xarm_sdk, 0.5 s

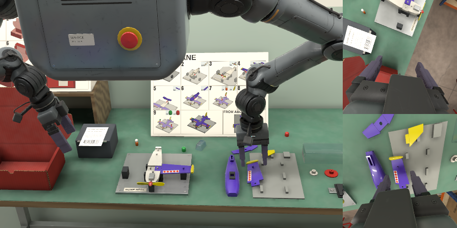R 285 -330 853, 0 -8 -100, 2 -100 8, 57. L 206 224 982, 6 -34 -94, -99 -17 0, 94. Base. Camera -936 -234 1737, 86 11 -50, 9 -99 -5
right.set_servo_cartesian([284.7, -330.0, 852.7, 175.4, 0.1, 1.0])
right.set_gripper_position(512)
left.set_servo_cartesian([206.1, 224.1, 982.4, -180.0, -20.0, -80.2])
left.set_gripper_position(850)
base.move(0.0, 0.0, 0.0)

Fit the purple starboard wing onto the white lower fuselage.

right.set_servo_cartesian([301.3, -330.6, 821.6, 175.5, 0.1, 0.9])
right.set_gripper_position(476)
left.set_servo_cartesian([206.6, 224.4, 982.6, -179.9, -20.0, -80.2])
